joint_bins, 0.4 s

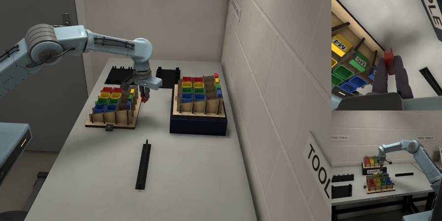R joints -9 50 27 64 -42 78 -51, 662 252 117, 4 7 -100, 89 -45 0, 11. Torso joints 491. Base. Camera 782 -785 731, -2 83 -55, 100 4 2

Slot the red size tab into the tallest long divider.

106 129 146 120 113 145 88 1 127 128 128 128
